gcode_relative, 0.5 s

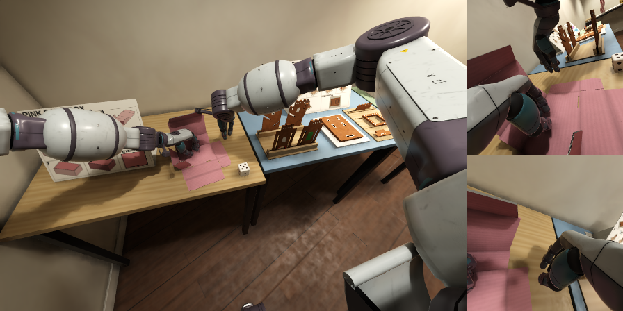R 764 -185 68, -6 4 -100, 86 -51 -7, 10, tips 21 43 154, 30 73 154, 6 73 155. L 743 -9 25, 5 -25 -97, -60 77 -23, 11, tips 22 -44 152, 30 -76 155, 6 -76 155. Base. Camera 148 -23 641, 62 -20 -76, -31 -95 0

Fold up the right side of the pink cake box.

T1 G91 G1 X-0.5 Y0.5 Z0.4 A-0.1 B0.0 C-0.5 S20.6
T1 M100 (thumb) -0.9 -12.3 2.0
T1 M100 (index) -2.0 16.8 3.9
T1 M100 (middle) 1.0 -7.6 -7.4
T2 G91 G1 X0.0 Y0.3 Z-0.5 A0.0 B0.0 C0.0 S22.4
T2 M100 (thumb) -0.9 4.7 1.3
